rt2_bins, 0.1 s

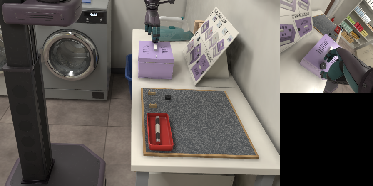R 493 254 131, 0 1 -100, 7 -100 -1, 39, tips 15 19 124, 24 74 125, 6 73 125, -10 41 64, -22 40 57. Base. Camera 369 -1260 685, 4 86 -50, 100 -1 5

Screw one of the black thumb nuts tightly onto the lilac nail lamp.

0 128 128 128 128 128 171 150 128 128 128 128 128 128 128 128 128 128 128 128 129 128 129 128 128 128
